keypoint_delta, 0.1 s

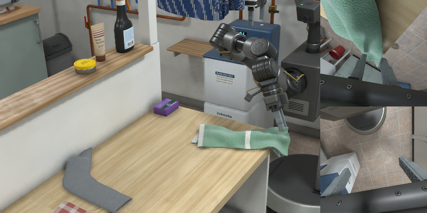R 425 673 2235, 0 100 0, -57 0 -82, 110. L 396 846 1511, 27 88 -39, 38 27 88, 32. Camera 879, -2 44 90, 100 4 0

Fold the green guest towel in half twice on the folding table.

L500499501
